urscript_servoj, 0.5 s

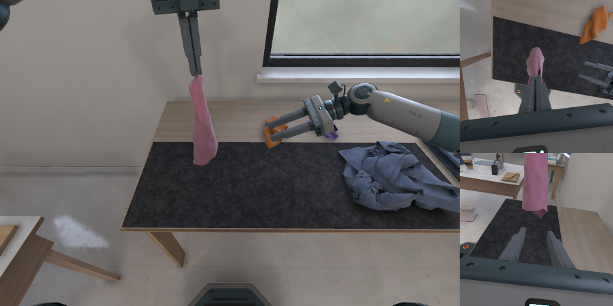R joints 72 56 -79 99 -44 52 -70, 600 -142 204, -1 89 -46, 100 0 -1, 50. L joints 114 22 -89 84 116 -103 -95, 600 83 410, -8 -3 -100, 34 -94 0, 2. Torso joints 708. Base. Head 0 49. Camera 134 -2 630, 66 0 -75, 0 -100 0
servoj([1.2584, 0.9689, -1.3834, 1.7264, -0.7683, 0.9031, -1.2172]) # right
rq_move(156) # right
servoj([1.9820, 0.3908, -1.5470, 1.4637, 2.0201, -1.7910, -1.6619]) # left
rq_move(250) # left
set_torso([0.708])
set_base([0.000, 0.000, 0.0000])
set_head([-0.0003, 0.8512])

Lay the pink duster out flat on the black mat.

servoj([1.5211, 0.8995, -1.6105, 1.8351, -1.1438, 0.9698, -0.8016]) # right
servoj([1.9476, 0.3497, -1.5501, 1.5019, 2.0018, -1.7395, -1.5986]) # left
rq_move(255) # left
set_torso([0.710])
set_base([0.000, 0.000, -0.0001])
